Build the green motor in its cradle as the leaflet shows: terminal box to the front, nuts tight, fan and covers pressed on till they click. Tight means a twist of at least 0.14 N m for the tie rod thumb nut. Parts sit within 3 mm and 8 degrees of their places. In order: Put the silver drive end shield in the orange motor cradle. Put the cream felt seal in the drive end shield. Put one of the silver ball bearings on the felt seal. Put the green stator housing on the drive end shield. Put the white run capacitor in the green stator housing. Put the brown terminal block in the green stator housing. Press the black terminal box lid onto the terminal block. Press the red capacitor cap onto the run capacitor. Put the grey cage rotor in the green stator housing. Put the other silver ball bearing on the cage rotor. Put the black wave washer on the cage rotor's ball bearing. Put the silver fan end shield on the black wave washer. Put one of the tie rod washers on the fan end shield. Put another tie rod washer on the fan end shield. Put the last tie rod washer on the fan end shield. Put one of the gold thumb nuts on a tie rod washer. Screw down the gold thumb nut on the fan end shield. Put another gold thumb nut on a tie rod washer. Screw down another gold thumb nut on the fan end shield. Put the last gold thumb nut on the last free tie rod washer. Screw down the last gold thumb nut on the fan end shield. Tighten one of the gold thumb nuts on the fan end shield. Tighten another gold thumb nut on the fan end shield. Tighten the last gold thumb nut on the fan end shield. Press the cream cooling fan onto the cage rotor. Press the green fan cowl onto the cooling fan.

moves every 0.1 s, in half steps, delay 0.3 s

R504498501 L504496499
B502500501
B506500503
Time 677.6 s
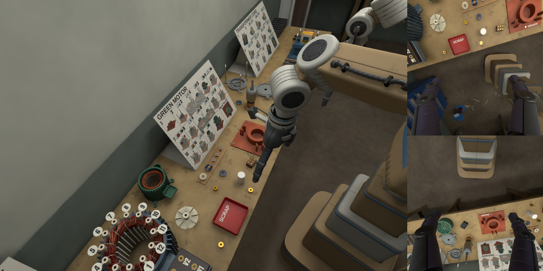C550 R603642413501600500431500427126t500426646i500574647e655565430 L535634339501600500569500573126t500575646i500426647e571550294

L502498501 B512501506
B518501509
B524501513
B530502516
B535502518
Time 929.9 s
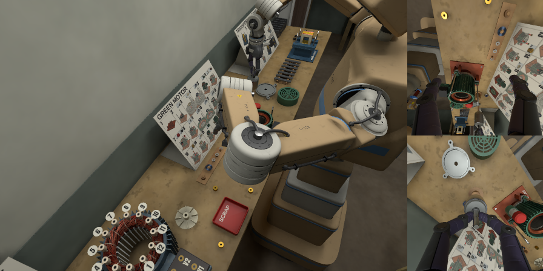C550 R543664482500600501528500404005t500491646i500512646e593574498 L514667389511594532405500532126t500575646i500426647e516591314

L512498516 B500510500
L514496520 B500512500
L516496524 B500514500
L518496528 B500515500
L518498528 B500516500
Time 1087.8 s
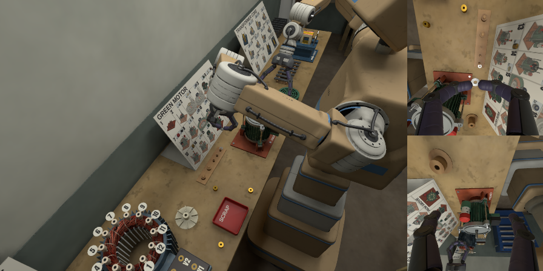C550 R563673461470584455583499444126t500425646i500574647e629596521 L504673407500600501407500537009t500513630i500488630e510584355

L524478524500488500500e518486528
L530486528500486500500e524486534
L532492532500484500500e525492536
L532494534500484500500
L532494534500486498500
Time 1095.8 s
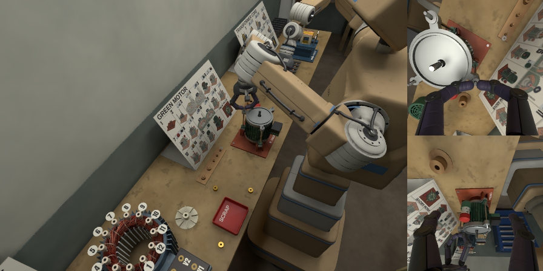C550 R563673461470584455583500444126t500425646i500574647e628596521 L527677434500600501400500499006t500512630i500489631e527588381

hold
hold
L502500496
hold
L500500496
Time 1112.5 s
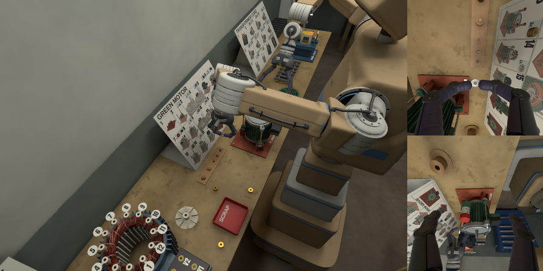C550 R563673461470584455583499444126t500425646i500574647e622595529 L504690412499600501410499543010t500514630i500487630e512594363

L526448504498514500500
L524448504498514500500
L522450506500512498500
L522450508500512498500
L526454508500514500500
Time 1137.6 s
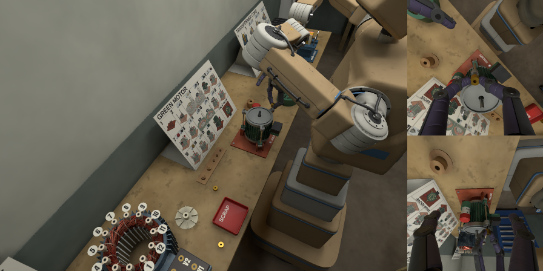C550 R563673461470584455583500444126t500425646i500574647e621595529 L558671433499600500532500405012t500514646i500486647e533582389

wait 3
L502498498t500494498i500512495
hold
L504496498
hold
hold
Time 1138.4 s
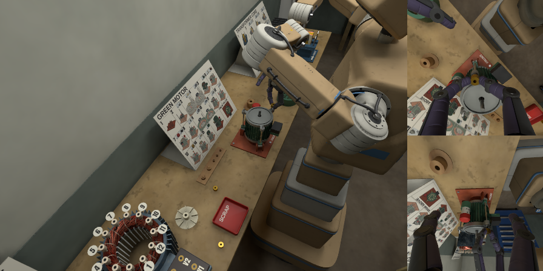C550 R563673461470584455583499444126t500425646i500574647e621595529 L558672433499600500532500405012t500514646i500486646e533582389

hold
hold
L500500498
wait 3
L500500496
hold
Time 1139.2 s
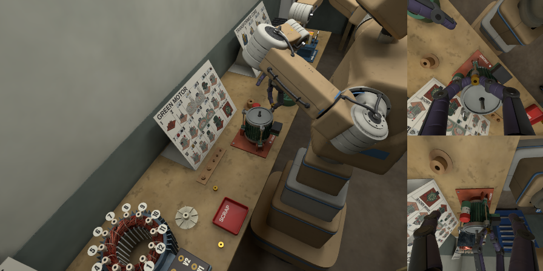C550 R563673461470584455583499444126t500425646i500574647e621595529 L558672434499600500532500405012t500515646i500486646e533583390

L502500496
L502500496
hold
Lt500493498i500508498
Lt500497499i500504499
hold
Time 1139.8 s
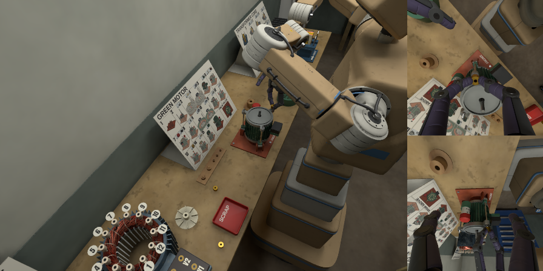C550 R563673461470584455583499444126t500425646i500574647e621595529 L558672434499600500532500405006t500512645i500490645e533583390

Lt500498499i500505498
Lt500498500
hold
Li500506498
Lt500498499
Lt500502500i500503499
Lt500509501i500495500
Lt500513502i500489501
Lt500514502i500488501
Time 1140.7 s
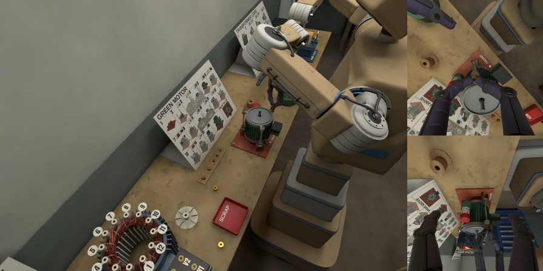C550 R563673461470584455583500444126t500425646i500574647e621595529 L558672434499600500532500405001t500508644i500490645e533583390

Lt500509501
Lt500503500
Li500499500
Lt500499500
hold
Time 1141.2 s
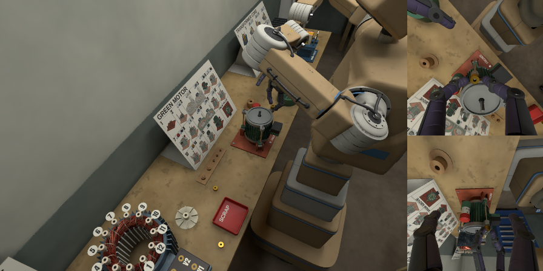C550 R563673461470584455583499444126t500425646i500574647e621595529 L558672433499600500532500405027t500523646i500479646e533583390

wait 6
L500500496
L502502496
L502504496
L502504498
L500504498
L500502498
hold
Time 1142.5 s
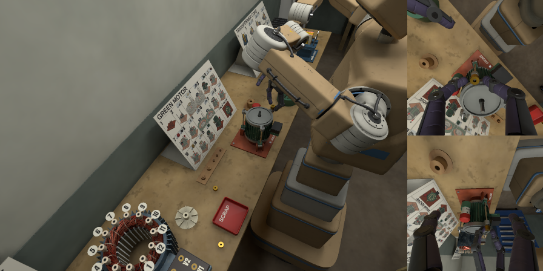C550 R563673461470584455583499444126t500425646i500574647e621595529 L558673433499600500532500405027t500522646i500478646e533584390

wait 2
Lt500495500i500504500
L502498496
Lt500495500i500504500e504494500
Lt500495500i500504500
Lt500495500i500504500
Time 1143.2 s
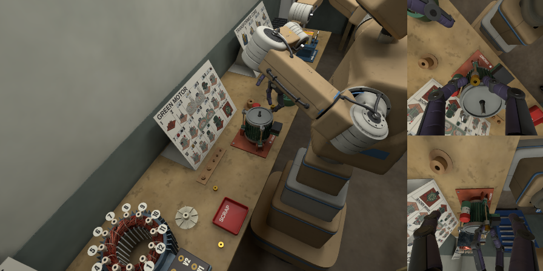C550 R563673461470584455583500444126t500425646i500574647e621595529 L558674434499600500532500405026t500521646i500479646e533584390

Lt500495500i500504500
Lt500501500i500501500
Lt500497498i500504498
Lt500493497i500509497
Lt500490496i500512495
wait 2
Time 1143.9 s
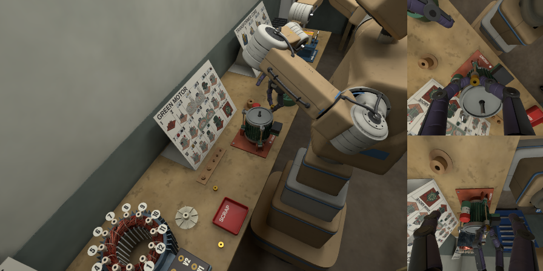C550 R563673461470584455583499444126t500425646i500574647e621595529 L558674433499600500532500405012t500514646i500485646e533583390

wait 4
L500496498500508500500
L500496498500518500500
L502498498500528500500
L502498498500534500500
L500496498500540500500
L500496498500540500500
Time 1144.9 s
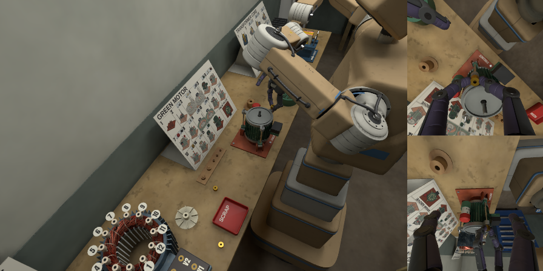C550 R563673461470584455583500444126t500425646i500574647e621595529 L558674434499600500524500403012t500514646i500486646e533583390

L502496498500540500500
L502496498500540500500
L502496496500540500500
L502496496500540500500
L502496498500540500500
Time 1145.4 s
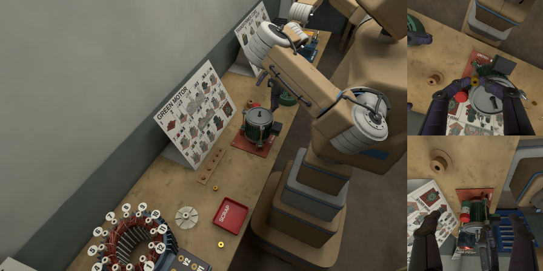C550 R563673461470584455583499444126t500425646i500574647e621595529 L558674433499600500490500401012t500514646i500486646e534582390

L502496498502540500500e506488498
L502496498502540500500e506486498
L502496498500538500500
L502498498500538500500
L500498498500540500500
